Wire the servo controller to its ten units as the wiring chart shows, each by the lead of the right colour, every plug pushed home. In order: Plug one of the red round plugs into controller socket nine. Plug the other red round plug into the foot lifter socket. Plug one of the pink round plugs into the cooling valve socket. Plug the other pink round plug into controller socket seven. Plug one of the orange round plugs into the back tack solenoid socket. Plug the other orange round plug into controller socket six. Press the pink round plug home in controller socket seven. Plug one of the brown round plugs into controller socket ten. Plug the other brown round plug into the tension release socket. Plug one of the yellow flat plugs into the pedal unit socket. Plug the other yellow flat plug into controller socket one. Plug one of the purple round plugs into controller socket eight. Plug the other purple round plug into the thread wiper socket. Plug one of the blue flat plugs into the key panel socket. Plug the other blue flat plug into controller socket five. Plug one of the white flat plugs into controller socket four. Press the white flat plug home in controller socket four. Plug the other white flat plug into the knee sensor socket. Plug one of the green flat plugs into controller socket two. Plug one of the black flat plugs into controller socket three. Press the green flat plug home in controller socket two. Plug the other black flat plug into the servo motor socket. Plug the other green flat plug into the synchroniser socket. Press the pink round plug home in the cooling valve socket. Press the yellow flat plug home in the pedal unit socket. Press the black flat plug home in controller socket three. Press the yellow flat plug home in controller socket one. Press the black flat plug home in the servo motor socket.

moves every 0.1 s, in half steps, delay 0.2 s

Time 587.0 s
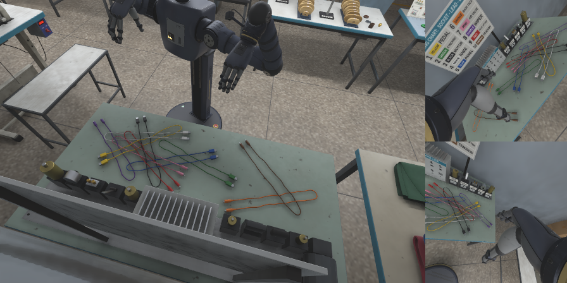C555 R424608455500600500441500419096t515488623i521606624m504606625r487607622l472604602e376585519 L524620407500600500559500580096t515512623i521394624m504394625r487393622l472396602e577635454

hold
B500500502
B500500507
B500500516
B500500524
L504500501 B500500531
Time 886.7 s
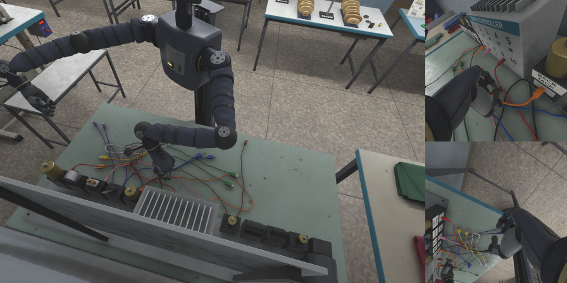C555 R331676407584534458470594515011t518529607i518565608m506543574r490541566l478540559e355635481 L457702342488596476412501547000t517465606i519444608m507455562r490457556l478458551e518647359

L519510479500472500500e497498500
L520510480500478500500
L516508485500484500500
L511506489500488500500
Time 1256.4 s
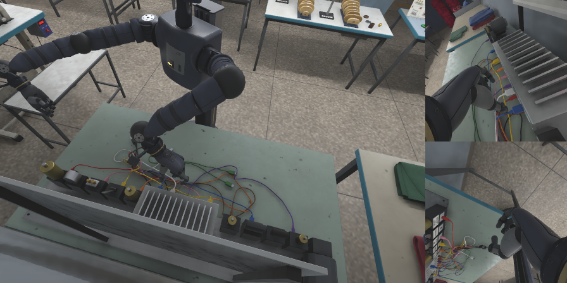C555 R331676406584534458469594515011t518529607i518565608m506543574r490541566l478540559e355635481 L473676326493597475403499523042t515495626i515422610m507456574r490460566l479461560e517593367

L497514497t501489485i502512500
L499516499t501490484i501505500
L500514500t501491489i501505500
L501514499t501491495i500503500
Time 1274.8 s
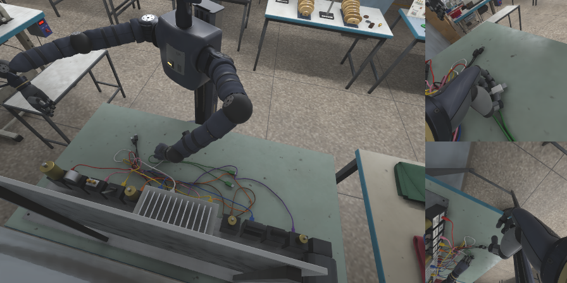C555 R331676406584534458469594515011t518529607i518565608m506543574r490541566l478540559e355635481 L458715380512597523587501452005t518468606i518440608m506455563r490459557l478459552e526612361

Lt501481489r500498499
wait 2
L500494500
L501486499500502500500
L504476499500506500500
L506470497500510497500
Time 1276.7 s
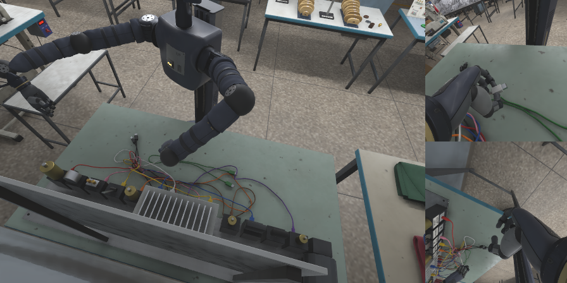C555 R331676406584534458470594515011t518529607i518565608m506543574r490541566l478540559e355635481 L472701372523597513550500413005t518467606i518440608m506455563r490457556l478458551e526605363

L533492482500528500500e506502500
L537492480500528500500
L540494480499526499500
L541494479499522499500
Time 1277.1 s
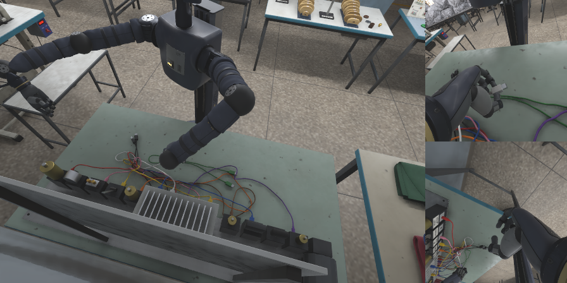C555 R331676406584534458470594515011t518529607i518565608m506543574r490541566l478540559e355635481 L479700367524597508531500405005t518467606i518440608m506455563r490457556l478458551e527605363

L543496480500518500500
L544496479500514500500
L545496480500512497500
L544496479501510499500
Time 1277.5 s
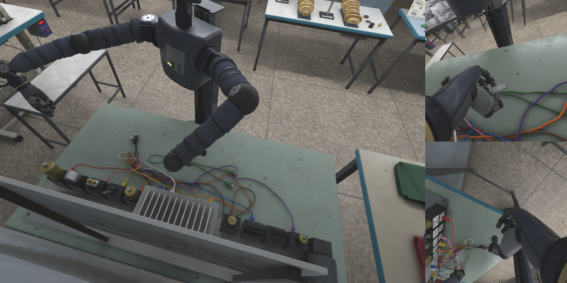C555 R331676406584534458470594515011t518529607i518565608m506543574r490541566l478540559e355635481 L488699363525597504517500401005t518467606i518440608m506455563r490457556l478458551e531605364

L544498479500510500500
L544500476499512499500
L543500478499512499500
L543498478500510500500e524508504
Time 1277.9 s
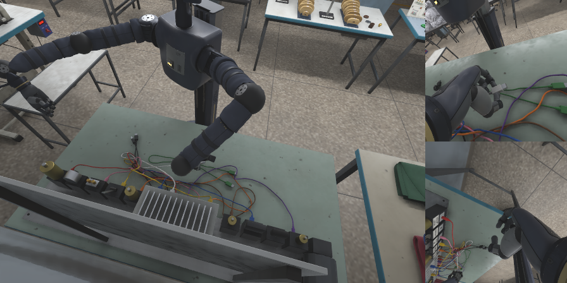C555 R331676406584534458470594515011t518529607i518565608m506543574r490541566l478540559e355635481 L498698358526597502509500400005t518467606i518440608m506455563r490457556l478458551e535605365

L543498478500510500500e527508504
L545498478500512500500
L547498479499512499500
L544498482500510497500
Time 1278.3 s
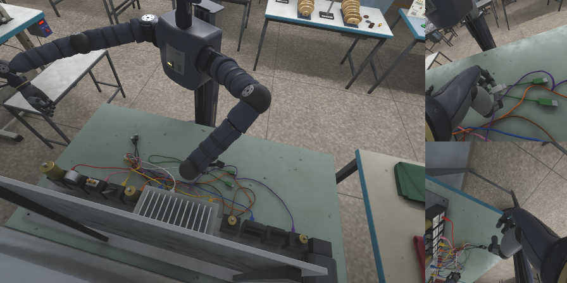C555 R331676406584534458469594515011t518529607i518565608m506543574r490541566l478540559e355635481 L507698353526597500501500400005t518467606i518440608m506455563r490457556l478458551e541606366

L537498483501508499500
L530498485500508500500
L523498489
L514500494500504500500
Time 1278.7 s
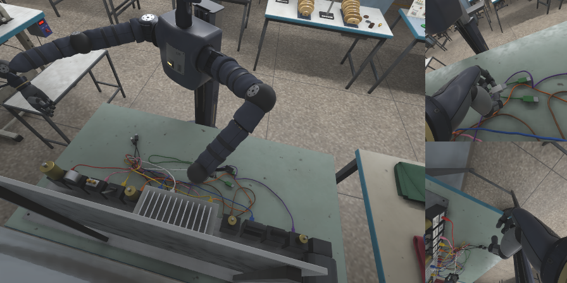C555 R331676406584534458470594515011t518529607i518565608m506543574r490541566l478540559e355635481 L515698349526597498494500400005t518467606i518440608m506455563r490457556l478458551e544607367

L509500497
hold
hold
hold
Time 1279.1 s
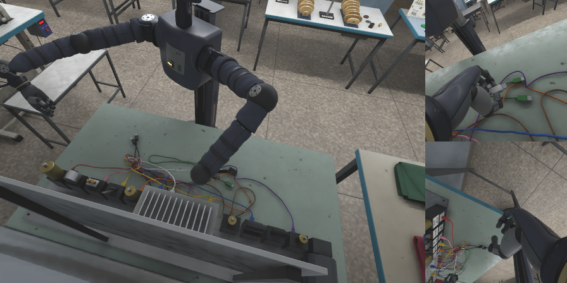C555 R331676406584534458470594515011t518529607i518565608m506543574r490541566l478540559e355635481 L517698348526597498492500400005t518467606i518440608m506455563r490457556l478458551e545607367

L501500499
L506500497
L510500496
L513500496500502500500
L513500496
L511500494
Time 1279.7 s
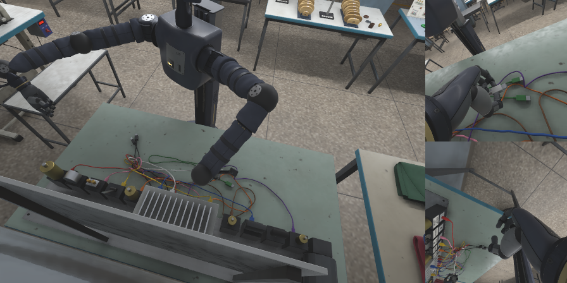C555 R331676406584534458470594515011t518529607i518565608m506543574r490541566l478540559e355635481 L519698348526597498492500400005t518467606i518440608m506455563r490457556l478458551e546607368

L510500493
L510500493
L510500496500502500500
L510500496
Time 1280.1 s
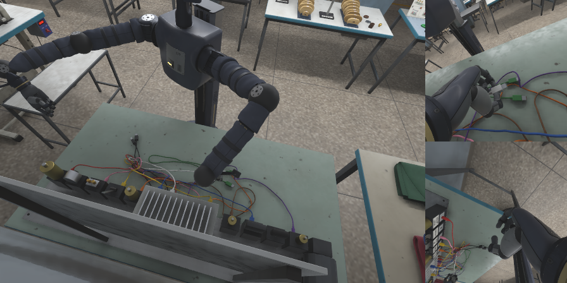C555 R331676406584534458470594515011t518529607i518565608m506543574r490541566l478540559e355635481 L521698346526597498492500400005t518467606i518440608m506455563r490457556l478458551e547607368

L510500496
L511500494
L511500494
L511502494500502500500
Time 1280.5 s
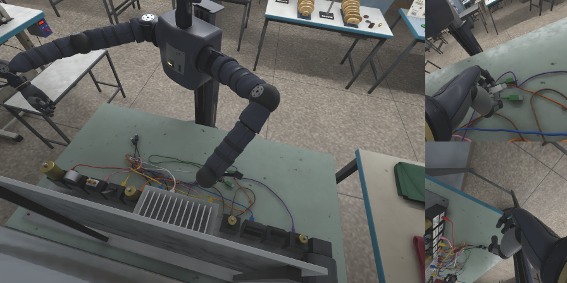C555 R331676406584534458470594515011t518529607i518565608m506543574r490541566l478540559e355635481 L523698345526597498491500400005t518467606i518440608m506455563r490457556l478458551e547608368

L513502496
L513500496
L510500496
L510500496
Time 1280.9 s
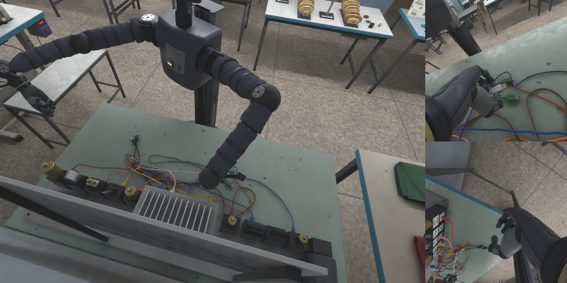C555 R331676406584534458470594515011t518529607i518565608m506543574r490541566l478540559e355635481 L526698344526597497490500401005t518467606i518440608m506455563r490457556l478458551e548608369

L510500496500502500500
L510500496
L510500496
L511500494
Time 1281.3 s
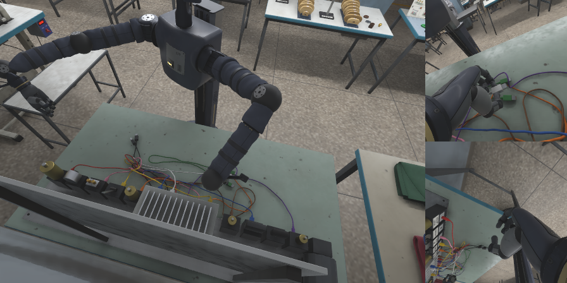C555 R331676406584534458470594515011t518529607i518565608m506543574r490541566l478540559e355635481 L528698343526597497489500401005t518467606i518440608m506455563r490457556l478458551e549608369

L510500493
L510502496500502500500
L510502496
L510500496
